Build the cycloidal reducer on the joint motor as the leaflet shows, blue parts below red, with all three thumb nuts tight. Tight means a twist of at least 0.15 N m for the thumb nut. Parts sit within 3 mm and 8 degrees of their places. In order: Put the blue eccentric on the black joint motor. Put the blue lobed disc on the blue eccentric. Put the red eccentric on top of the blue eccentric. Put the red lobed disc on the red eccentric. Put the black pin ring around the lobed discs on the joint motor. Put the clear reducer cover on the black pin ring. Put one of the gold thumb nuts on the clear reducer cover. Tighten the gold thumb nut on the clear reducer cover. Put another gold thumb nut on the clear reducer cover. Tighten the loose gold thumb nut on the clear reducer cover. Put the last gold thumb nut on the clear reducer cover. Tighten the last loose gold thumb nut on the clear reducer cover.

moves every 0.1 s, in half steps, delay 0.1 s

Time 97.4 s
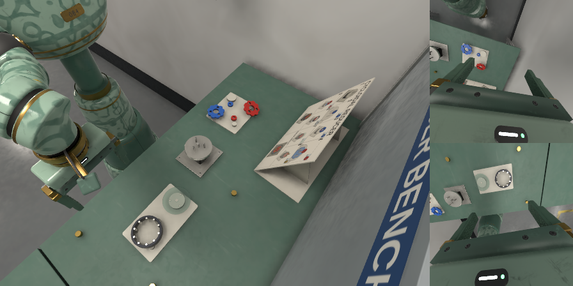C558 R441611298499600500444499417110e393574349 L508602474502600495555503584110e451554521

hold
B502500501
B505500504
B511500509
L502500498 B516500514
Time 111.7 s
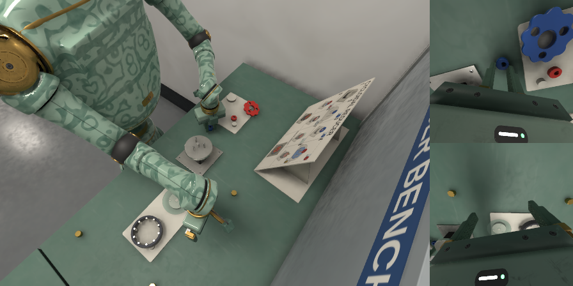C558 R488677296499600500459499409110e433643336 L492698391499600495592503540025e482643465

hold
L498502500500500500518
hold
hold
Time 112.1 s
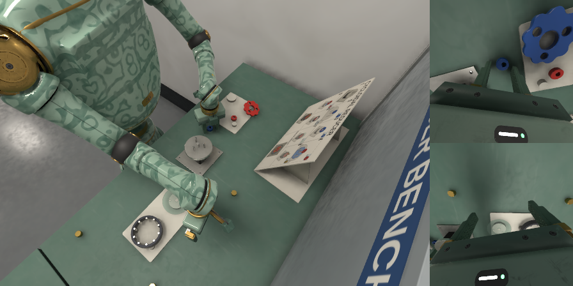C558 R488677296499600500459499409110e433643336 L492699390499600495592503540043e482643465

hold
L500496502
L500482504
L500468506
L495464510
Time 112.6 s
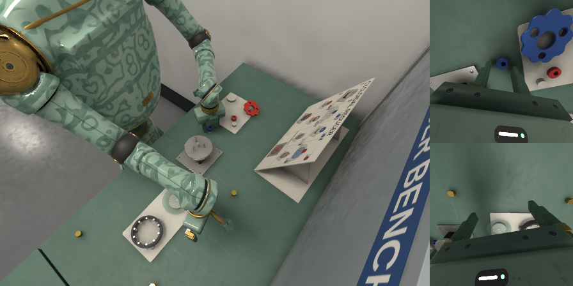C558 R488677296499600500459499409110e433643336 L492697391499600494592503540043e482643465

L493470514
L495484512
hold
hold
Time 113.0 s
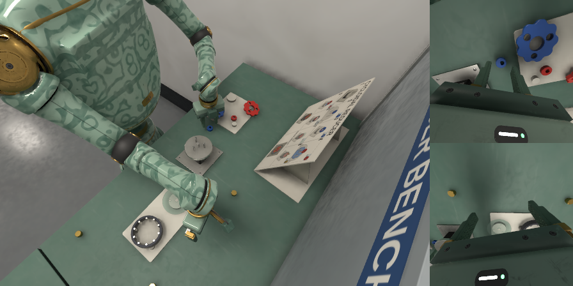C558 R488677296499600500459499409110e433643336 L491692393499600494591503540043e484642468

hold
L500500500500516500500
L498502500500536500500
L498504498500552500500
L500506496500562500500
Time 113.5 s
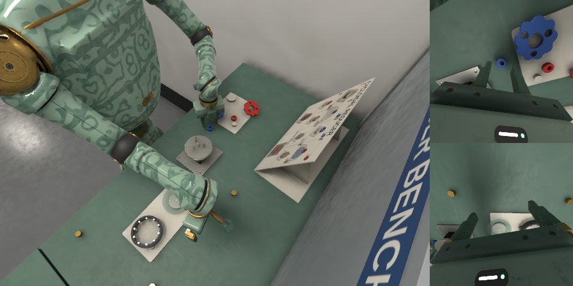C558 R488677296499600500459499409110e433643336 L491692393498600495596503529043e484641468

L500506498500570500500
L500506498500572500500
L498506498500570500500
L498506498500566500500
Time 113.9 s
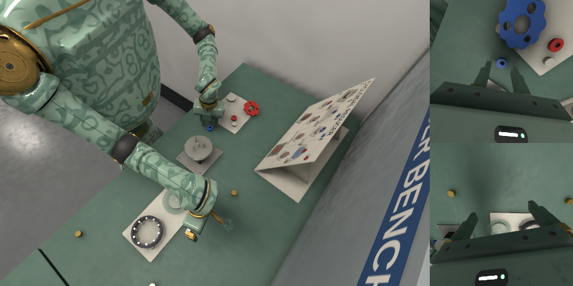C558 R488677296499600500459499409110e433643336 L490694393496600496598503481043e487639467

L498508498500556500500
L500510498500542500500
L500514498500526500500e492506497
L500518500500512500500e488508499
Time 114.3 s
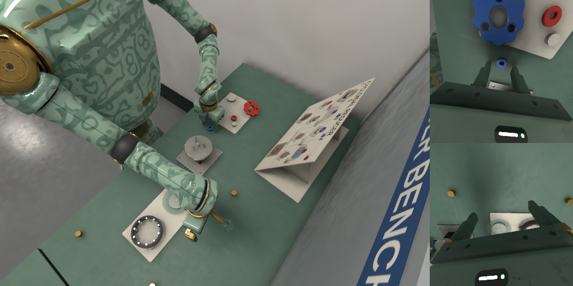C558 R488677296499600500459499409110e433643336 L489696394495600498582503443043e489638467

L498520502
L500518502500500498473
L500510502
L500502500
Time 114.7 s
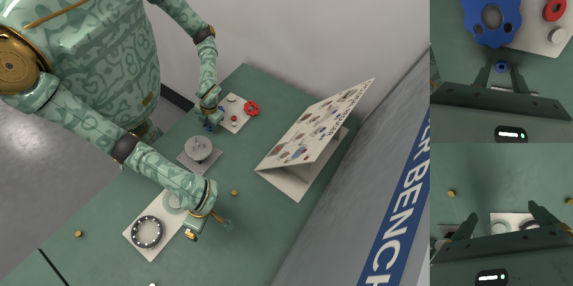C558 R488677296499600500459499409110e433643336 L489700394495600499579503439035e487640466

hold
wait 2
L500480500
L498458500
L497440490
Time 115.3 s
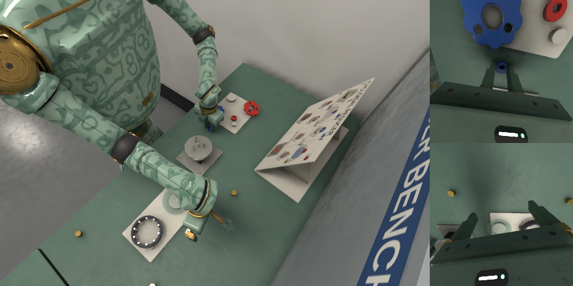C558 R488677296499600500459499409110e433643336 L489699394495600499579503439025e487639466

L492434475500500502500
L485424451
L478418432500498500500
L475414422
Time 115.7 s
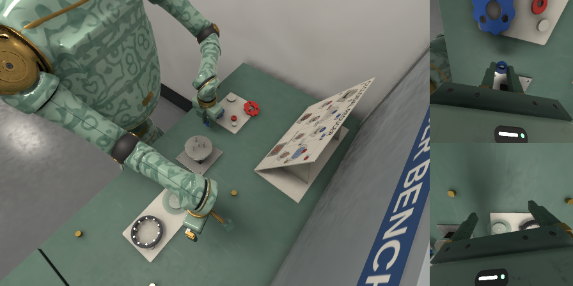C558 R488677296499600500459499409110e433643336 L488685389495600498579503439025e492636462

L471420420502498500500
L471446414
L472474410500496502500e494486405
L476500428e478504432
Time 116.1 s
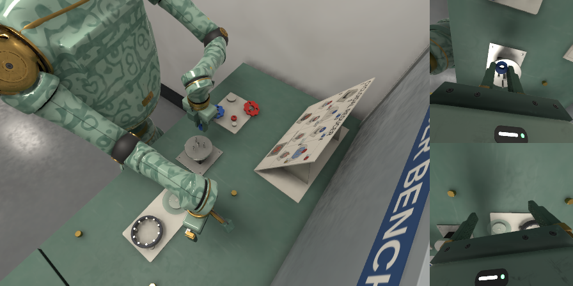C558 R488677296499600500459499409110e433643336 L482669372495600499580503440025e499629442

L485514453e474512460
L493518478
L496516494
L500514500
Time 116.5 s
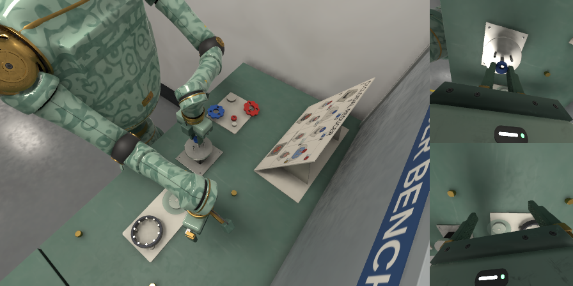C558 R488677296499600500459499409110e433643336 L479671361495600499581504441025e495630431

L500510502
hold
hold
L500500500
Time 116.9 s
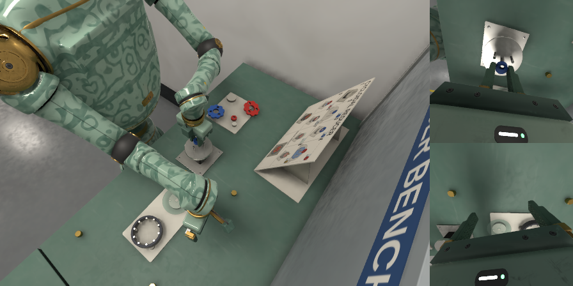C558 R488677296499600500459499409110e433643336 L479673361495600498581503441025e493632431

hold
L500500500
L500504500
L502508500500498500500
L502508498
L500508498
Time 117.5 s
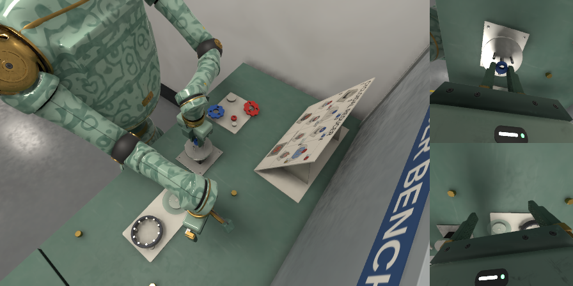C558 R488677296499600500459499409110e433643336 L479674361495600498581503441025e493632432

L498506500
L500506500
L500508500
L500510500
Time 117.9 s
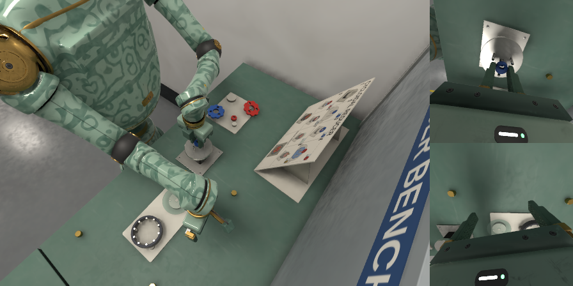C558 R488677296499600500459499409110e433643336 L479676360495600498581504442025e492633432

L500514500
L500498500
hold
hold
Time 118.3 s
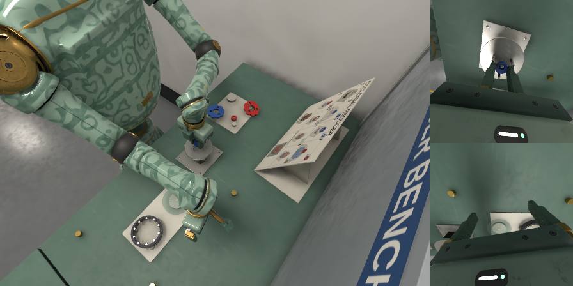C558 R488677296499600500459499409110e433643336 L479677360494600499581504442025e492633432

hold
hold
L500500500
hold
L500502502
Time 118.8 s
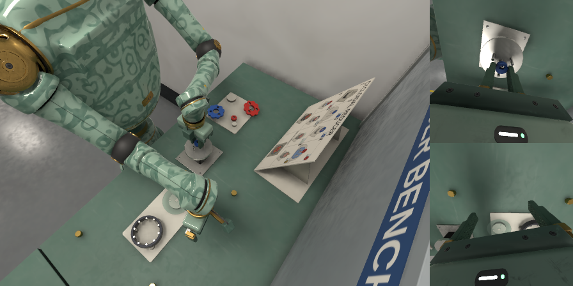C558 R488677296499600500459499409110e433643336 L479676360495600498581504442025e492633432

L498504502
L498504504
hold
L500502502
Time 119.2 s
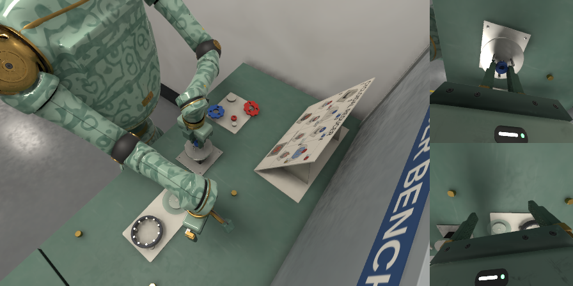C558 R488677296499600500459499409110e433643336 L479677361495600498581503442025e492633432

hold
L500504500
L500504500
hold
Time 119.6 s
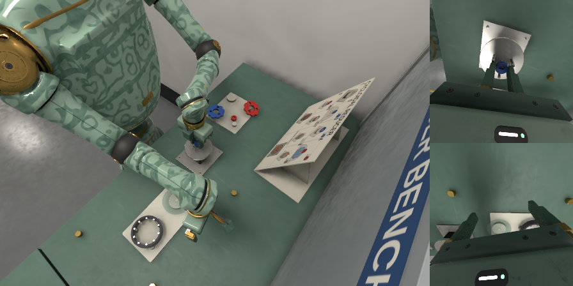C558 R488677296499600500459499409110e433643336 L479677361495600498581503442025e492633432

hold
L500500500
L500504500500502498500
L500508500
L500512502
L500512500
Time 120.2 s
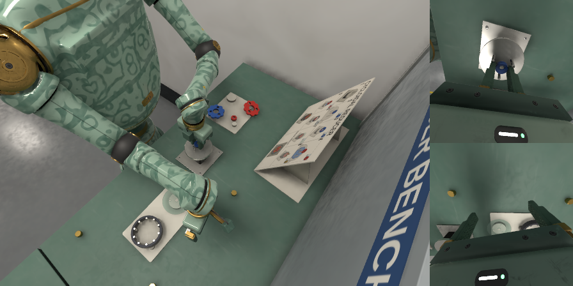C558 R488677296499600500459499409110e433643336 L479678361495600499581503441025e491634432

L500512500
L500510500
L500510500
L498508500
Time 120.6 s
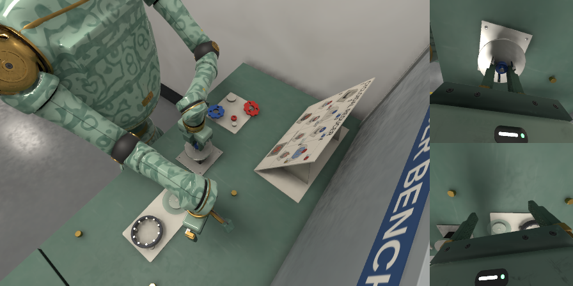C558 R488677296499600500459499409110e433643336 L479681361495600499581503441025e490635432

L498506500
hold
hold
L500500500
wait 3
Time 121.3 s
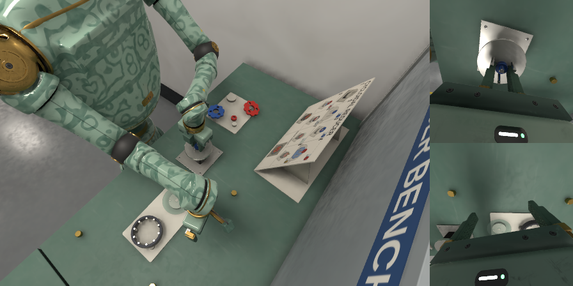C558 R488677296499600500459499409110e433643336 L479682360495600498581503441025e490635432

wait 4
L500500500500500500514
L500500500500500500508
L500498500
L498484500
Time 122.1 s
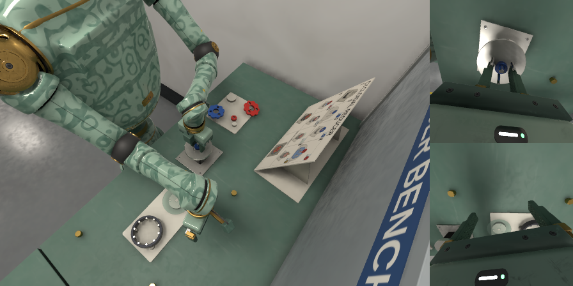C558 R488677296499600500459499409110e433643336 L479682360495600499581503441033e490635432

L498466502
L500454502
L500448504500500500506
L505450518
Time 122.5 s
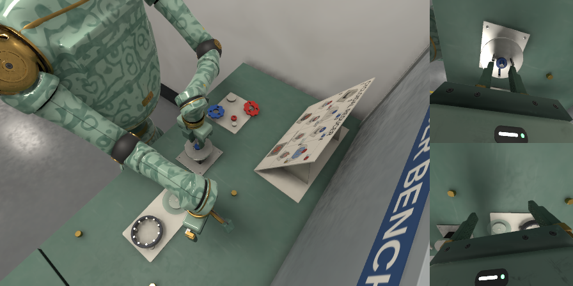C558 R488677296499600500459499409110e433643336 L479673361496600498581502441034e494631432

L512458537500498500517
L520486565e522496562
L528516594502496502514e508514597
L533536612502494502500e495522618
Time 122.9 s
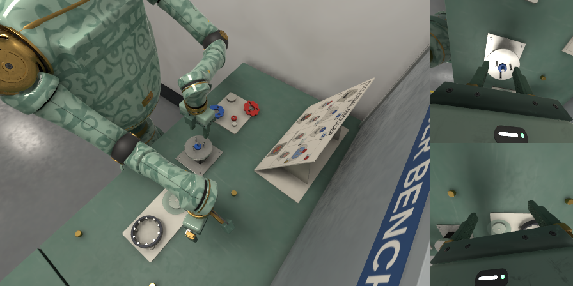C558 R488677296499600500459499409110e433643336 L482669371496600498581502442064e498629438

L537540615500496500514e486516623
L537540613500496500500e480508623
L535538610502496500512e477498615
L533536606502496500500e473492609
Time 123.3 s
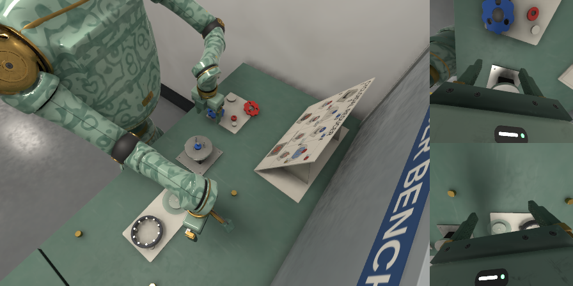C558 R488677296499600500459499409110e433643336 L490677394495600497584503445091e496632464

L532534598502496500503
L525534576500496500500
L517536549
L506524524
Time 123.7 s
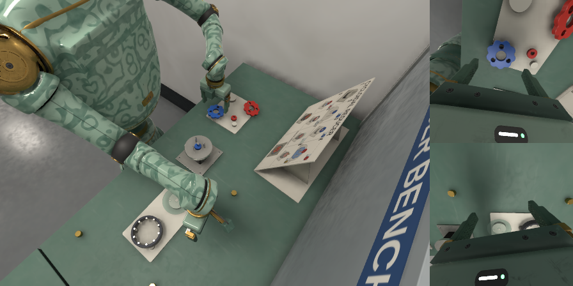C558 R488677296499600500459499409110e433643336 L496684412495600497585503447094e491630484

L501510508
hold
hold
hold
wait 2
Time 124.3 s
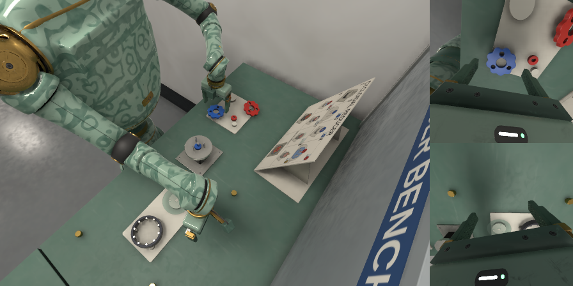C558 R488677296499600500459499409110e433643336 L496687414495600498585503447094e489630487

L498498500
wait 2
L500514498
L500528498
L500532498500502500500
L500528500
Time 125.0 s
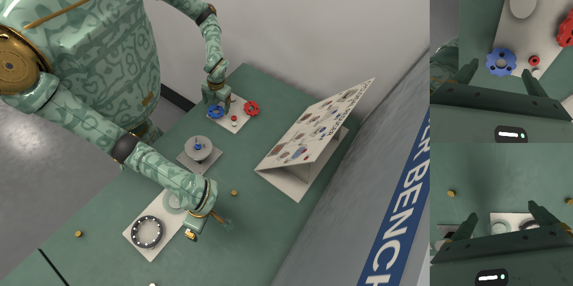C558 R488677296499600500459499409110e433643336 L496690414495600498585503447094e488631486

L498522500
L498518500
L500510500
hold
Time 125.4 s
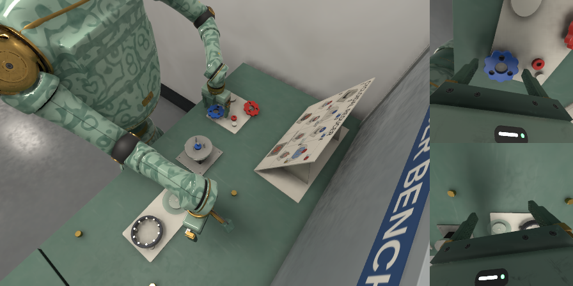C558 R488677296499600500459499409110e433643336 L496695414495600498585503447094e487632485

hold
L498498500500500500469
hold
hold
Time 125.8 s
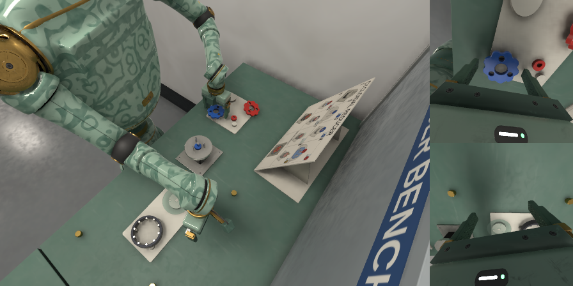C558 R488677296499600500459499409110e433643336 L496695414495600498585503447080e486633485

L500500500
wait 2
L498478494500498498500
L497458484500494500500
L490450463500484500500
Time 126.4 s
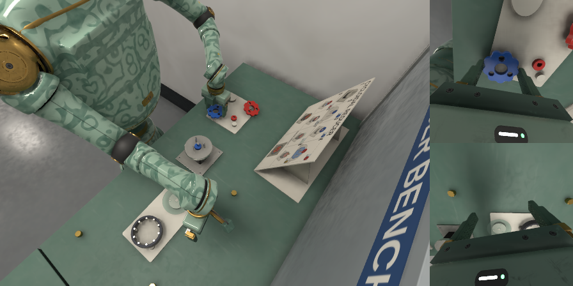C558 R488677296499600500459499409110e433643336 L496694413495600498585503447073e487632485

L482450441502476500500
L475452424502470500500
L473454420500466500500
L473454420500464500500e519506417
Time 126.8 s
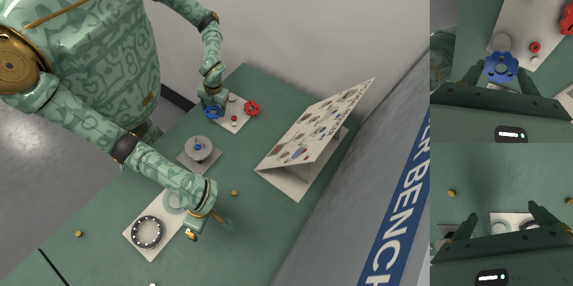C558 R488677296499600500459499409110e433643336 L493683402496600497592503461073e492633475

L471454422500464500500
L471454420500466500500
L473458420500466500500
L473464418498464502500
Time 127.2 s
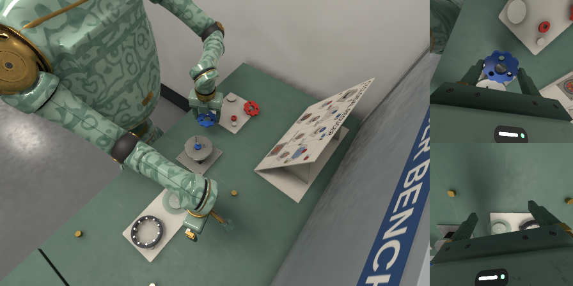C558 R488677296499600500459499409110e433643336 L487674385497600497599502486073e496633457

L475474420498464502500e505486414
L477480422498468500500e497490420
L480486431498472500500e492490429
L485500449500478500500e487498451
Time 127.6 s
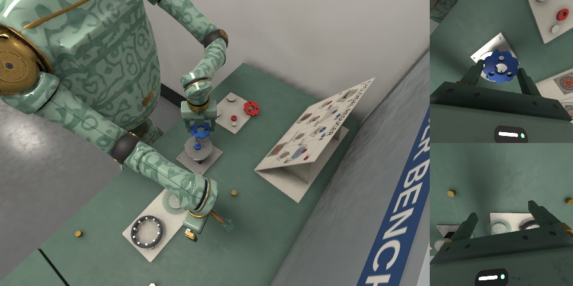C558 R488677296499600500459499409110e433643336 L483668367498600496599503511073e498629439

L490514467500486500500
L495518486498494500500
L498514496
L500510502
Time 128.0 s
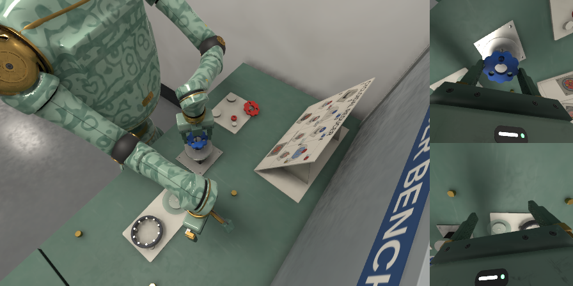C558 R488677296499600500459499409110e433643336 L481670359498600496598503522073e495630431

L500508502
hold
hold
hold
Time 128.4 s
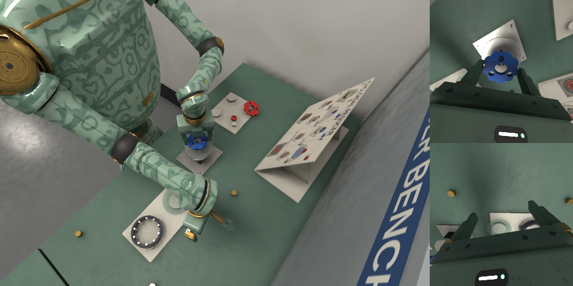C558 R488677296499600500459499409110e433643336 L481672359498600495598503522073e495631432

L498502502500498500500
L498506502
L498508502
L500508500
L500508500
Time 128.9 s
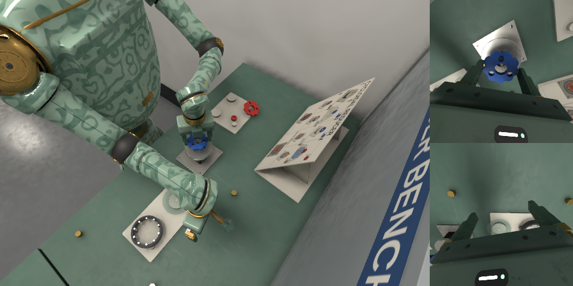C558 R488677296499600500459499409110e433643336 L481673359498600495597503523073e494631432

L498506500
L498506500
L498510500
L498512500
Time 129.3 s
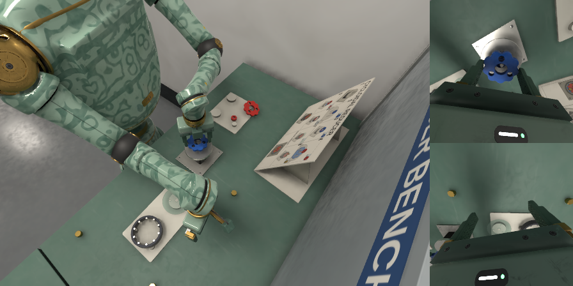C558 R488677296499600500459499409110e433643336 L481675359498600495597503523073e493632432

L498510500
L498510500
L498510500
L498510500
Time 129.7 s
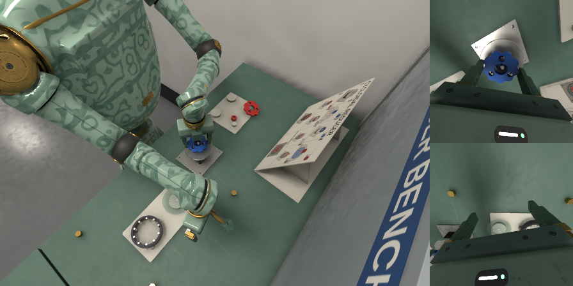C558 R488677296499600500459499409110e433643336 L480677359498600495597503523073e492633432

L500508500
L500506500
L500504500
L500506500
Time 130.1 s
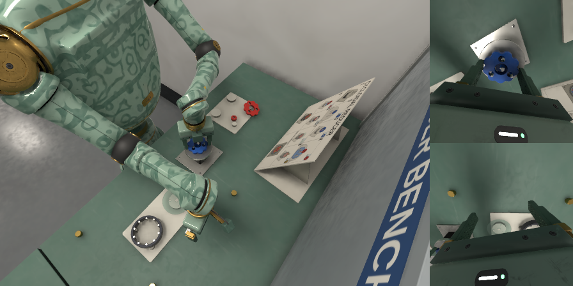C558 R488677296499600500459499409110e433643336 L480679359498600495597503523073e491634433

L498506500
L498506502
L498508502
L500510502
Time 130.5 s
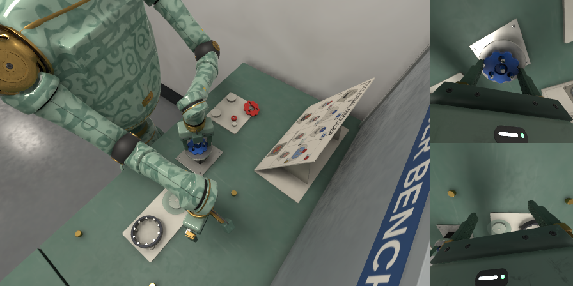C558 R488677296499600500459499409110e433643336 L480680359498600495597503523073e491635433

L500510500
L500508500
L500500500
hold
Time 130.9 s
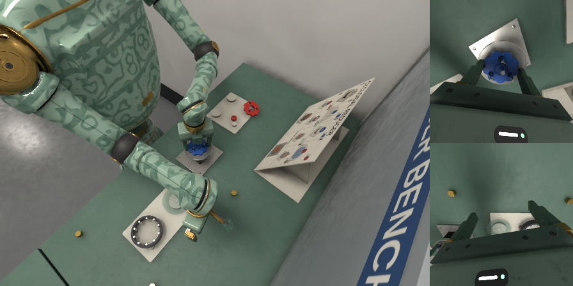C558 R488677296499600500459499409110e433643336 L480682359498600495597503523073e490635433

hold
hold
hold
hold
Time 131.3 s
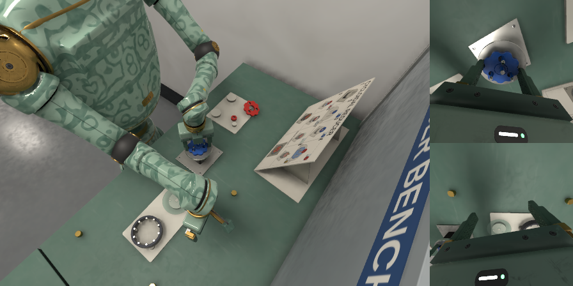C558 R488677296499600500459499409110e433643336 L481682359498600495597503523073e490635433

L498500500500500500514
L498500502500500500510
L498498502
L500484500
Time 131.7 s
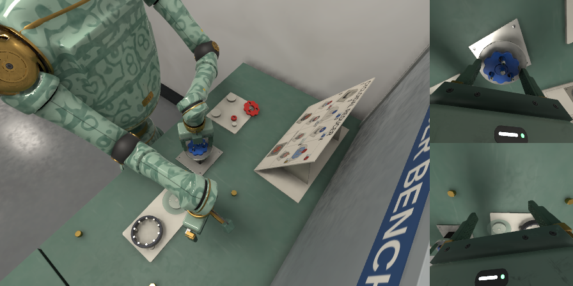C558 R488677296499600500459499409110e433643336 L480682359498600495597503523083e490635433

L502466500500500500497
L510450507500498500500
L517442519500494500488
L535456542500488500500
